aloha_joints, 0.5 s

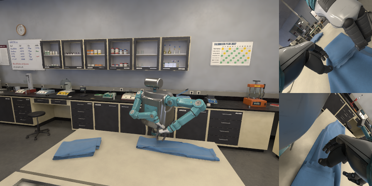R joints 54 -15 -85 92 -123 76 163, 197 205 99, 5 -10 -99, -43 89 -12, 31, tips 15 24 124, 21 70 126, 4 70 125. L joints -2 99 -42 133 -35 2 92, 295 275 99, 12 -17 -98, -57 79 -21, 32, tips 15 -23 124, 21 -70 126, 4 -70 126. Torso joints 339. Base. Camera 1293 959 778, -70 -69 -18, -70 71 1
[-0.036, 1.722, -0.724, 2.313, -0.615, 0.026, 1.606, 0.33, 0.015, -0.023, 0.124, 0.021, -0.070, 0.126, 0.004, -0.070, 0.126, 0.941, -0.260, -1.479, 1.603, -2.139, 1.325, 2.852, 0.33, 0.015, 0.024, 0.124, 0.021, 0.070, 0.126, 0.004, 0.070, 0.125, 0.339, 0.000, 0.000, 0.000]

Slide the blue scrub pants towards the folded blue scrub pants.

[-0.091, 1.765, -0.657, 2.339, -0.620, 0.012, 1.652, 0.33, 0.015, -0.023, 0.124, 0.021, -0.070, 0.126, 0.004, -0.070, 0.125, 0.967, -0.253, -1.478, 1.623, -2.118, 1.308, 2.874, 0.33, 0.015, 0.023, 0.124, 0.021, 0.070, 0.125, 0.004, 0.071, 0.125, 0.339, 0.000, 0.000, 0.000]
